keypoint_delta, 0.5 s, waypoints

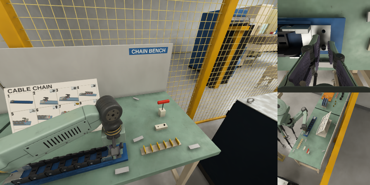R -94 460 251, 1 100 0, 97 -1 24, 15. Base. Head -20 31. Camera 502, 0 52 85, 100 0 0

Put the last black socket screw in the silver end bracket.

R562459544500500500500500500
